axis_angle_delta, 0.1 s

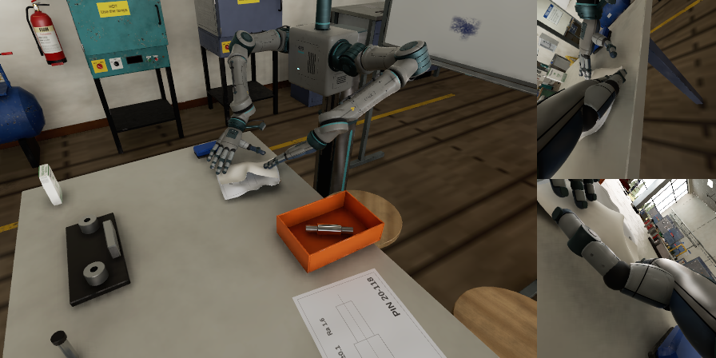R 649 179 856, 30 0 -96, 73 65 23, 93, tips 121 27 39, 24 131 102, 4 139 108, -18 142 92, -39 120 81. L 520 391 879, 16 13 -98, -51 86 3, 27, tips 55 -104 74, 27 -141 91, 5 -151 96, -18 -142 92, -39 -120 81. Camera 1102 1032 1492, -48 -65 -59, -80 60 -2

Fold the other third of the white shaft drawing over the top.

right position: -0.1 -0.1 -0.4; rotation: -0.70 0.71 -0.05 1.0; gripper: 9.0; index: 0.1 -0.3 0.3; middle: 0.0 -0.2 0.1; ring: 0.0 -0.1 0.0; little: 0.0 0.0 0.0
left position: 0.0 0.0 -0.2; gripper: 2.7; thumb: 0.1 0.0 0.0; index: 0.0 0.0 0.0; middle: 0.0 0.0 0.1; ring: 0.1 0.0 0.1; little: 0.0 0.1 0.1
